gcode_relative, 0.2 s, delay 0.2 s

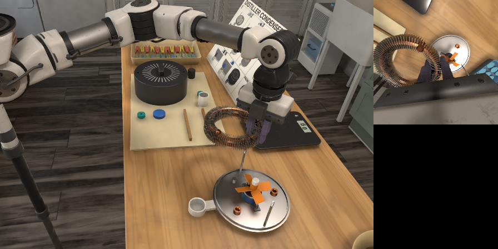R 818 -87 156, 0 0 -100, 75 -66 0, 24. Base. Camera 560 -615 632, 12 77 -63, 99 -12 5

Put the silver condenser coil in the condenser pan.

G91 G1 X12.2 Y-38.4 Z-3.3 A0.0 B0.1 C0.7 S0.5
